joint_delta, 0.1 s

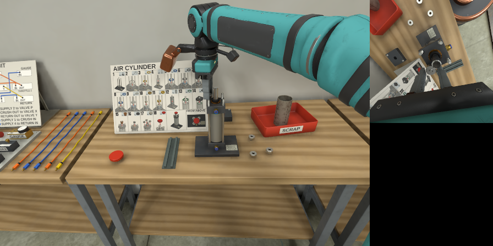R joints -16 -2 91 0 92 -45, 609 156 221, 0 0 -100, -87 49 0, 29. Base. Camera -18 317 539, 83 -10 -56, -17 -98 -9

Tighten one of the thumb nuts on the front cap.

R500501500500501428500 B500500500
